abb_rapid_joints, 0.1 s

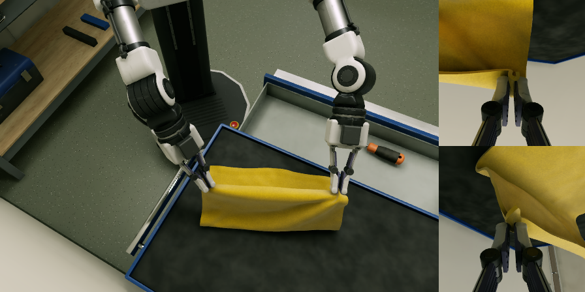R joints 125 -10 63 30 -29 -35, 803 -101 1101, 54 24 -80, -39 92 1, 5. L joints 112 -2 43 48 -25 -59, 895 158 1106, 73 -33 -60, 42 91 1, 4. Torso joints 700. Camera 1087 -117 1766, -47 9 -88, 28 96 -5
T_ROB_R: MoveAbsJ [125.1,-10.0,62.9,30.1,-28.8,-35.0], vmax, fine, tool0;
T_ROB_R: g_MoveTo 4.7;
T_ROB_L: MoveAbsJ [112.3,-1.7,43.4,47.9,-25.3,-59.3], vmax, fine, tool0;
T_ROB_L: g_MoveTo 4.4;
Set_torso [699.7];

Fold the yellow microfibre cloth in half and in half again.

T_ROB_R: MoveAbsJ [124.9,-12.2,64.5,26.1,-31.3,-29.1], vmax, fine, tool0;
T_ROB_R: g_MoveTo 6.7;
T_ROB_L: MoveAbsJ [112.0,-1.0,42.6,34.2,-33.2,-48.7], vmax, fine, tool0;
T_ROB_L: g_MoveTo 0.0;
